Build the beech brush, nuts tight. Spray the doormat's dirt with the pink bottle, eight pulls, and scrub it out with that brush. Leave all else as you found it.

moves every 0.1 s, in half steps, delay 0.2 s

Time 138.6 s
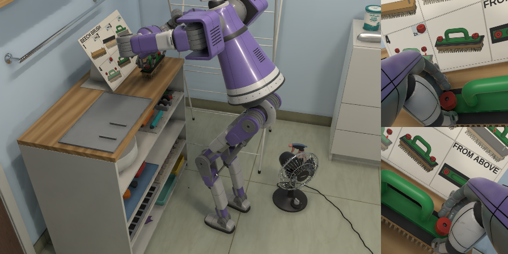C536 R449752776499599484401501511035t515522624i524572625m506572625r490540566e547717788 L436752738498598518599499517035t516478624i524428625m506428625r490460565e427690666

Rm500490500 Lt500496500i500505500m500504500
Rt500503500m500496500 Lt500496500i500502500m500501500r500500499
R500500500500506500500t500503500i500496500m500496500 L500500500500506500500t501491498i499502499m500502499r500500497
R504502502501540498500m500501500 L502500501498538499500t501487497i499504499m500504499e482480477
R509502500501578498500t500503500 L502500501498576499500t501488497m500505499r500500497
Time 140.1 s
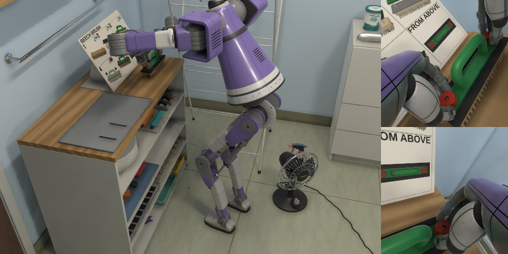C536 R448752776483598494466500594022t514527624i524563625m506565625r490541563e534728776 L435752738514599510559500419021t516471624i524433625m507436624r490460558e422678645

R501500498501460498500t500498500i500503500m500503500 L503500497500460500500t500502500i500497500m500497500e502518516
R501502498501422498500t501495500i500506500m500506500 L506500496500422500500t500504500i500496500m500496500
R504502502498402499500t501496500i500507500m500506500r500500501 L507498499502402501500t500503500e509540565
R503500503497394501500r500500502 L506500501501394503500t500503500i500499500m500497500r500500502
R500498504497396501500 L504500502499396502500t500503500r500500504e524538595
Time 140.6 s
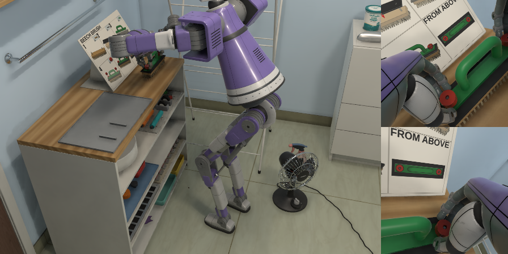C536 R448752776489599488428500569033t514522624i524569625m507571625r490540564e543723783 L436752737509598515588499453030t516474624i523428625m506431624r490459560e423684652

R496498505497396501500 L503500503500396500500t500503501m500498501r500500505
R493498506497396501500i500501500 L501500503499394502500t499503501e538540593
R492498503497400501500t500502500i500498500m500497500 L502502501497398501500t499499501i500501501m500501501r500500503
R493496501498434504500t500507500i500495500m500494500 L500500500497436501500t500495500i500507500m500505500
Rt500509500i500493500 Lt500494500i500505500
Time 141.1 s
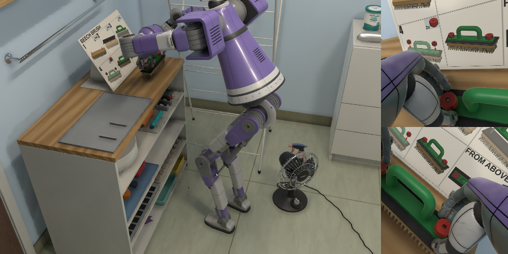C536 R448752777503599483400501492036t515522624i524572625m507573625r490540566e546714791 L435752738494598517594500535035t515478624i524428625m506428625r490459565e429692670

R498498499500498500500t500503500i500495500m500494499 Lt500494500i500506500m500505500
R501498498500508500500t501497500i500495500m500495500 L500500500500506500500t500500499i500505500m500505500
R503500499500540500500t501501500i499499500m500499500 L501500503500538500500t500499500i500501500m499500500
R509502500500576500500t501508498i499497499m499497499r500500498 L502500501500576500500t500494498i500502499m500501499r500500499e468464447
R508500497500598500500t501515497i499496499m499496498r500500497e534530486 L501500498500598500500t501488497i499504498m500503498r500500497
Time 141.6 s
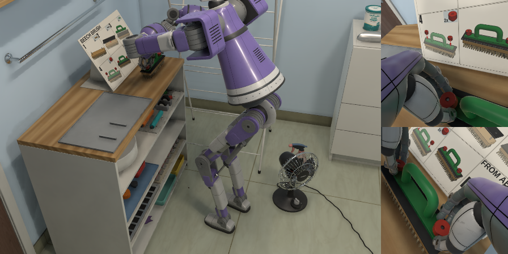C536 R448752777504599484403500477024t515525624i524564625m507565625r490540566e542712791 L435752738492599515587500549023t515473624i524435626m506435625r490460566e433696676

R504500495500604500500i499495498m500495497 L500498496500604500500t501487497i499506498m500505498
R500500496499604502500t502512497i499493498m500493497r500500497 L497500497500604500500t500488497i499508498r500500497e470460404
R500498496502602501500r500500497 L494498498501604498500r500500497
R499500497502602501500 L494498499501602498500t500488497i499509498m500505499e486460416
R497500501500600500500r500500497 L493498501501598498500r500500497
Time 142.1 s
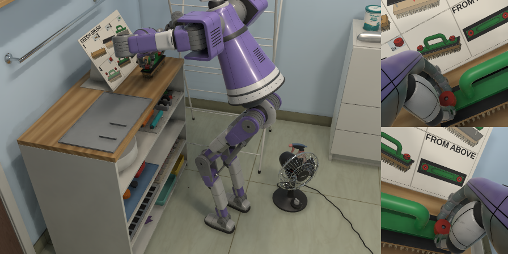C536 R449752776490598486420500560020t514530624i523564625m506564625r490540562e546720787 L436752737505599515593500464019t516470624i524434625m506436624r490459563e424686658

R497500501500568500500m500494498 L494498504503566499500r500500497
R500498500501528498500 L495498502503528499500
Rt502512497r500501498 Lt500490497i499507498m500504498r500499497
R500500500 Lt500492498i499506498m500502499
hold
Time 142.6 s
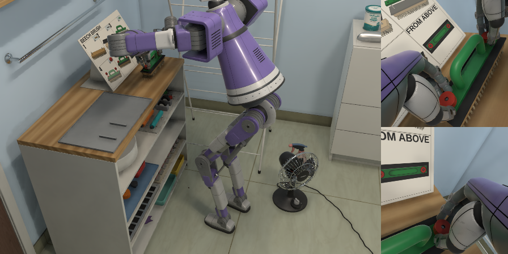C536 R448752776483598494466500594020t515529624i524564625m506564625r490541558e534728776 L435752738514599510559500419019t515470624i524435626m506436625r490459558e422679644

Rr500501499 Lm500503499r500499499
hold
Rt502510498i499495499m500495499 Lt500494498i499505499m500502499
Rt501504499i500498499m500498499 Lt500498500i500502500m500501500
R500500500500502500500t500499500i500501500m500501500r500499501 L500500500500502500500t500501500i500499500m500499500r500501500
Rt500499500i500501500 Lt500501500i500499500
R500500500500494500500t500498500i500502500m500502500 L503500499500494500500t500501500i500498500m500498500e499496506
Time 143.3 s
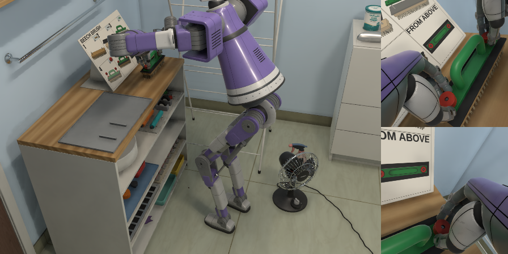C536 R448752776484598494465500594021t515529624i524564625m506564625r490542556e534728776 L435752738514598510559500419021t515471624i524434626m506436625r490458556e422679644

R500500500500460500500t500498500i500502500m500502500 L505500498500460500500t500502500i500498500m500497500e501512518
R503500499500422500500t500495500i500505500m500506500r500500501 L508500497500424500500t500506500i500495500m500494500r500500501
R504500502500400500500t500495500i500505500m500506500r500499504 L507500499500400500500t500506500i500495500m500494500r500501505e509540565
R503500503500398500500i500504500r500499506 L504500500499396502500t500505500r500500507
R498498504499396502500i500503500r500499506 L504500502499394502500i500499500r500500507e523540597
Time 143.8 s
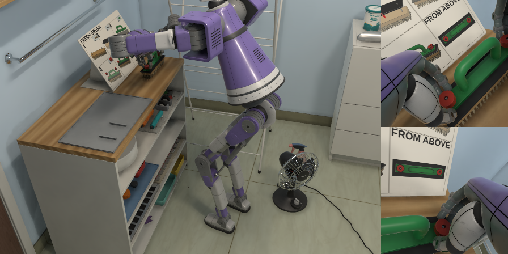C536 R448752776488599489435500576030t514524624i524569625m506569625r490541558e540725781 L435752737510598515583500445030t515475624i524429626m506430625r490459557e423682648

R497498503497394501500t501499500r500500504 L506502502500394500500r500500505
R495498502497396501500r500500503 L501502503499396502500r500501503e537542590
R492496503497400501500t501502500i500498500m500498500 L500502500497400501500t500497500i500504499m500501500r500501502
R493498501497436501500t500505500i500493500m500493500 L500500500497434501500t500495500i500507499m500507500
R496498500i500490500m500490500 Lm500510500
